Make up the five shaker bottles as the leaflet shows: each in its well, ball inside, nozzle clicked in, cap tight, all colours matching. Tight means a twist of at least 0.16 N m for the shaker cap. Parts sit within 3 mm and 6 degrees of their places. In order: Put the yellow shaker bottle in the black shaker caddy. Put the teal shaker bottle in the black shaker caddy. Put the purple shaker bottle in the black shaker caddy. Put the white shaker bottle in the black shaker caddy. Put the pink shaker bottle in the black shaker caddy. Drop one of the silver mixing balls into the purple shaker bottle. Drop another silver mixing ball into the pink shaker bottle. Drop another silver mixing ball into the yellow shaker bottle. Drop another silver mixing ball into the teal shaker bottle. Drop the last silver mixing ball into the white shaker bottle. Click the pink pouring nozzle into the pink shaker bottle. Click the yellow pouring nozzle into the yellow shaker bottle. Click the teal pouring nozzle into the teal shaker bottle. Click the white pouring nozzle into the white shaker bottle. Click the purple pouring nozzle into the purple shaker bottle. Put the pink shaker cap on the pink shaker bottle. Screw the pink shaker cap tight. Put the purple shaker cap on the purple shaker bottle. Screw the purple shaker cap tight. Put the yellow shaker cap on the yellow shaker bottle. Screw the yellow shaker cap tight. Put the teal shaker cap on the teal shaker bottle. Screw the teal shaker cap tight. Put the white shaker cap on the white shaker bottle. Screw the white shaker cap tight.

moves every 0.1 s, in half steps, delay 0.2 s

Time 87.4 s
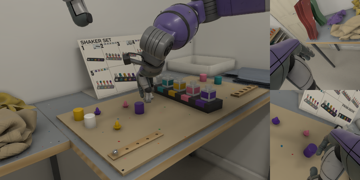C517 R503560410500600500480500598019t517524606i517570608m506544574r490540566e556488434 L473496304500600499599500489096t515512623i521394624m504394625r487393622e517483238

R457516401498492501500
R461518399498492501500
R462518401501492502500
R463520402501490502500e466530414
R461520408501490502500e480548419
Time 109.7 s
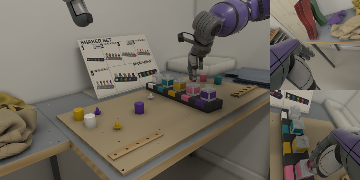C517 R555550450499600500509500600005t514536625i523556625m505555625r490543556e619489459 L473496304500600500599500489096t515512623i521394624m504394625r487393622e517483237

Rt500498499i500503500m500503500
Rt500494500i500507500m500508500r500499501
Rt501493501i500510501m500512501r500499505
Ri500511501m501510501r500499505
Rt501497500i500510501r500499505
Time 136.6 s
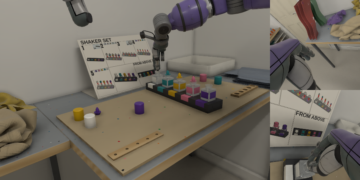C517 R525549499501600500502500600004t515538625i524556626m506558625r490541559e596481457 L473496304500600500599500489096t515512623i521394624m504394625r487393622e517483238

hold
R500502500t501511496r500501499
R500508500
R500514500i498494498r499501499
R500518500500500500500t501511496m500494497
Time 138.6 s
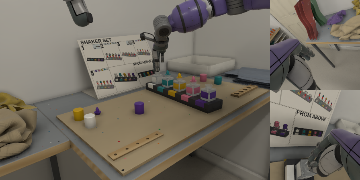C517 R524550499500600501502499600004t514538624i524555626m506558625r489543556e595482457 L473496304500600500599500489096t515512623i521394624m504394625r487393622e517483238

hold
hold
hold
hold
hold
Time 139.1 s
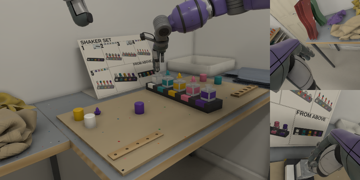C517 R524550499500600501502499600004t514538624i524555626m506558625r489543556e595482457 L473496304500600500599500489096t515512623i521394624m504394625r487393622e517483238

hold
hold
hold
Rt503512496
hold
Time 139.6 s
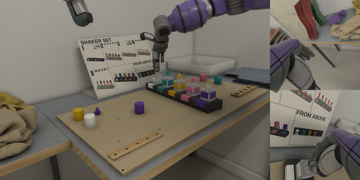C517 R524550499500600501502499600004t514538624i524555626m506558625r489543556e595482457 L473496304500600500599500489096t515512623i521394624m504394625r487393622e517483238

hold
hold
hold
hold
hold
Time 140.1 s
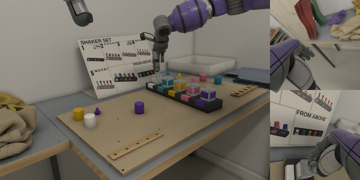C517 R524550499500600501502499600004t515538624i524555626m506558625r489543556e595482457 L473496304500600500599500489096t515512623i521394624m504394625r487393622e517483238

hold
hold
hold
hold
hold
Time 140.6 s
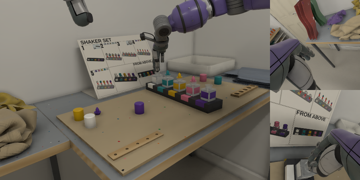C517 R524550499500600501502499600004t515538624i524555626m506558625r489543556e595482457 L473496304500600500599500489096t515512623i521394624m504394625r487393622e517483238

hold
hold
hold
hold
hold
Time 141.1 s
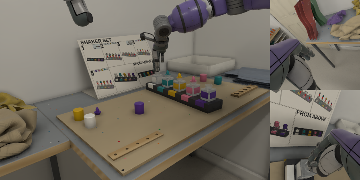C517 R524550499500600501502499600004t515538624i524555626m506558625r489543556e595482457 L473496304500600500599500489096t515512623i521394624m504394625r487393622e517483238

hold
R503508501t502511497
R503502501t501505499i499498499m500498499
R503500501t500499500i500501500m500501500
hold
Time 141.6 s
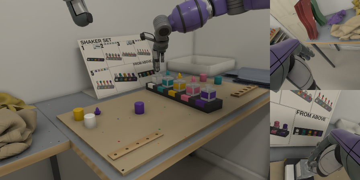C517 R524550499500600500502500600004t515537624i524555626m506558625r489543556e596481457 L473496304500600500599500489096t515512623i521394624m504394625r487393622e517483238

R500500500t500498500i500502500m500502500
R500496500t500498500i500502500m500502500
R499474498t500496500i500504500m500504500
R494454492t500492500i500510500m500509500r500498504
R469458469500492500500m500506500r501498506
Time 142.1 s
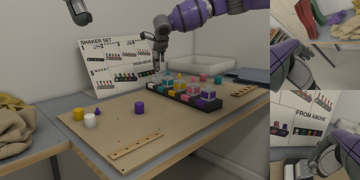C517 R525548499501600500502500600011t514534625i524559626m506561625r489543556e596481457 L473496304500600500599500489096t515512623i521394624m504394625r487393622e517483238

R444478441500484500500i499506500r501498507
R427500420500478500500r500499506
R429518415500478500500t501499500r500500504
R425528412500478500500
R423526418500480500500e438504475
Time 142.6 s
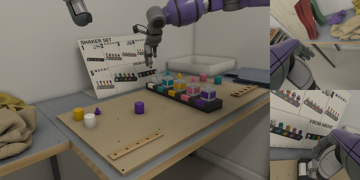C517 R511544484500600500488500599025t515527625i523567626m506567625r490540565e588479455 L473496304500600500599500489096t515512623i521394624m504394625r487393622e517483238

R420526419500480500500
R418528420500478500500t500501500i500498500m500498500
R421528418498478501500t500505499i500497499
R423522418498478501500t500501500i500499500m500499500
R425524417500480500500
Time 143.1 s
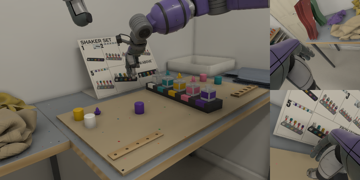C517 R491550463500600500470500595023t515528624i523566625m506566625r490540566e571482447 L473496304500600499599500489096t515512623i521394624m504394625r487393622e517483238

R425528417501480502500
R423530418501480502500
R422530420501478502500
R427528425500478500500
R438528437500480500500
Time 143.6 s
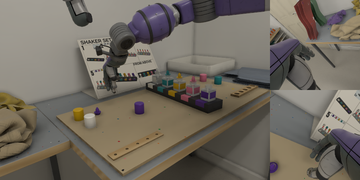C517 R471558441500600500453500588023t515528624i523566626m506566625r490540566e554488432 L473496304500600499599500489096t515512623i521394624m504394625r487393622e517483238

R456530457
R476532474501496502500
R489520487
hold
hold
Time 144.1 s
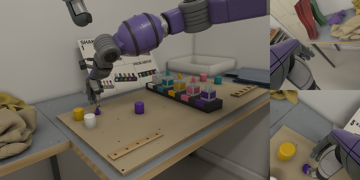C517 R461565431501600500445500583023t515528624i523566626m506566625r490540566e546494420 L473496304500600500599500489096t515512623i521394624m504394625r487393622e517483238

hold
R504508503
R509516504
R509522504
R504520503t500503500i500496500m500498500
R500514500t500505500i500494500m500495500
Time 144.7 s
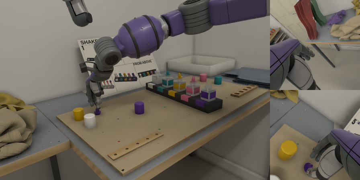C517 R462567431500600500445500583023t515528624i523566626m506566625r490540566e547495421 L473496304500600500599500489096t515512623i521394624m504394625r487393622e517483238

R502508499i500494500
Rt500505500i500494500m500495500
Rt500505500i500494500m500495500
Ri500494500m500495500
Rt500500499i500498499m500495500
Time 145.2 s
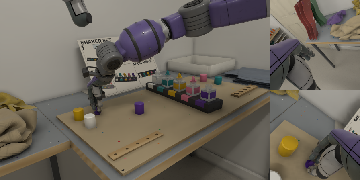C517 R462569431500600500445500583010t515534625i523559626m506560625r490540566e547496421 L473496304500600500599500489096t515512623i521394624m504394625r487393622e517483238

R500502500t500499500m500495500
R500504500m500495500
Rt501505499i500496499m500500499
Rt501511497i499494499m500500498r500500498
Rt501511497m500500499r500500497
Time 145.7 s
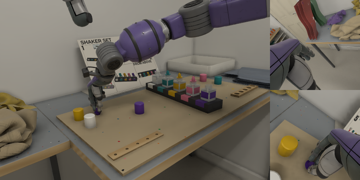C517 R462569432500600500445500583007t515533625i524557625m507553626r490540566e547496421 L473496304500600500599500489096t515512623i521394624m504394625r487393622e517483238

Rm499498499
R502498499t502508498i499494498r500500497
R507478501r500500497
R519456502498502501500m500498499
R545448500498516501500t502508497i498493497r500501497
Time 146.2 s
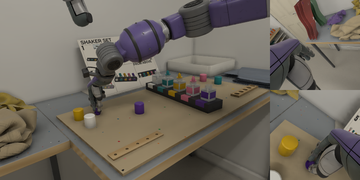C517 R462569431500600500445500583004t514536624i524556626m506553624r490541562e548495422 L473496304500600500599500489096t515512623i521394624m504394625r487393622e517483238

R570456501500530500500
R586466502499538498500t502509497i498492497r500501497
R590476502499540498500t502510497i498491497
R594484500499540498500t503511497r500501498e534476537
R598486500501540497500
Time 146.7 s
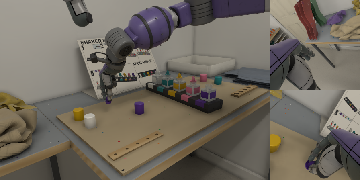C517 R478558432499600500463500593003t514536624i525556626m506553624r490542557e556486435 L473496304500600500599500489096t515512623i521394624m504394625r487393622e517483237

R599484502498540496500i497491497m500498499r500501499
R602484503498542496500
R600486504499542498500
R598488505501542497500
R594486505501540497500e534484523
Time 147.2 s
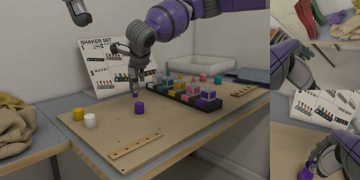C517 R503554432499600500498500600003t514537624i524557626m506552624r490543556e567483444 L473496304500600500599500489096t515512623i521394624m504394625r487393622e517483237

R592484506498540496500e531460518
R591486504498540496500t504510497i497489496m500499500e533456517
R596486504499542498500e542474522
R597486503499542498500e543474519
R597482503499542498500e551478522
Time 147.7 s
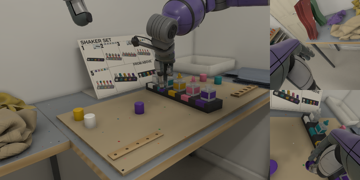C517 R527550433499600500533500595003t514537624i524557626m506552624r490543556e577476450 L473496304500600500599500489096t515512623i521394624m504394625r487393622e517483237

R597482501499542498500e555486522
R596490499500540496500
R595492502500540496500
R591496504499540498500
R569504504499526498500
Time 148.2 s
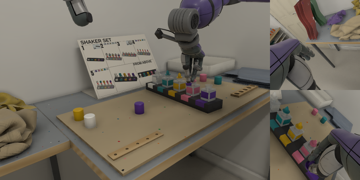C517 R552546433499600500564500577003t514537624i524557626m506552624r490543556e592473456 L473496304500600500599500489096t515512623i521394624m504394625r487393622e517483237

R543512501
R521512501
hold
hold
hold
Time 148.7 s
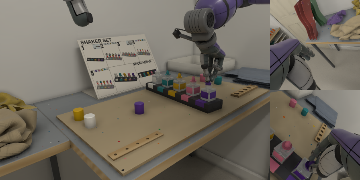C517 R564547434500600500575500567003t514537624i524557626m506552624r490543556e600476458 L473496304500600500599500489096t515512623i521394624m504394625r487393622e517483237

hold
hold
hold
hold
hold
